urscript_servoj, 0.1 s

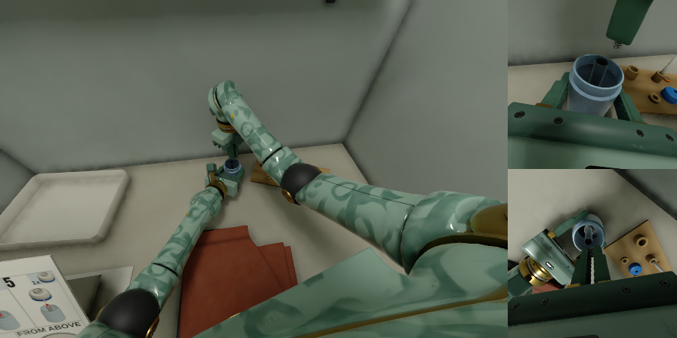R joints 53 -2 -17 65 134 145 111, 570 -143 128, 0 -1 -100, 48 -88 0, 6. L joints 33 -11 -40 50 45 -8 147, 579 -140 41, 70 -65 -30, -68 -74 0, 63. Torso joints 368. Base. Camera 126 -30 600, 58 -25 -77, -39 -92 0
servoj([0.9241, -0.0351, -0.3028, 1.1423, 2.3379, 2.5350, 1.9377]) # right
rq_move(240) # right
servoj([0.5731, -0.1953, -0.7035, 0.8764, 0.7935, -0.1323, 2.5665]) # left
rq_move(110) # left
set_torso([0.368])
set_base([0.000, 0.000, 0.0000])

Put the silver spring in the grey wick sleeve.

servoj([0.9299, -0.0721, -0.2732, 1.1006, 2.3329, 2.4788, 1.9653]) # right
rq_move(255) # right
servoj([0.5739, -0.1950, -0.7045, 0.8753, 0.7944, -0.1320, 2.5666]) # left
rq_move(133) # left
set_base([0.000, 0.000, 0.0002])
